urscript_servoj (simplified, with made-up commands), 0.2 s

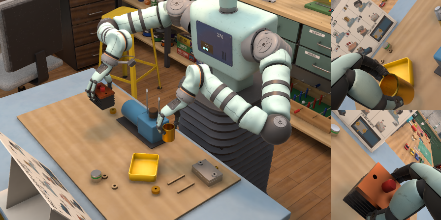R joints 65 52 -47 117 81 -112 104, 520 -143 966, 0 0 -100, 100 -1 0, 52, tips 12 7 104, 17 71 105, 3 71 105. L joints 52 53 -41 134 79 -115 102, 438 140 941, 0 0 -100, -99 17 0, 35, tips 13 -15 105, 17 -63 105, 3 -61 105. Torso joints 230. Base. Camera 1161 1010 1767, -53 -65 -55, -78 63 1
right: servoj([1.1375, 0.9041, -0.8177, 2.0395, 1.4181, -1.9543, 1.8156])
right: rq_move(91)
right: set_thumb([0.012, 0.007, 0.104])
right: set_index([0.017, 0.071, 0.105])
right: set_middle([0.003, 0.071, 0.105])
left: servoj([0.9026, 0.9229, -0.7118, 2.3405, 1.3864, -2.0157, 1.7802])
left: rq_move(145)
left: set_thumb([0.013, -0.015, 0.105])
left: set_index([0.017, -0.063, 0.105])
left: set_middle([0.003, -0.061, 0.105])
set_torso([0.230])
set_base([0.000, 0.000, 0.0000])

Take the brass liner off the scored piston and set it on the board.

right: servoj([1.1407, 0.9050, -0.8172, 2.0396, 1.4231, -1.9577, 1.8174])
right: rq_move(139)
right: set_thumb([0.015, 0.044, 0.095])
right: set_index([0.017, 0.044, 0.100])
right: set_middle([0.003, 0.057, 0.102])
left: servoj([0.7191, 0.9844, -0.6569, 2.3500, 1.2274, -1.8468, 1.6050])
left: rq_move(191)
left: set_thumb([0.014, -0.031, 0.101])
left: set_index([0.017, -0.052, 0.103])
left: set_middle([0.003, -0.057, 0.104])
set_base([0.000, 0.000, -0.0001])
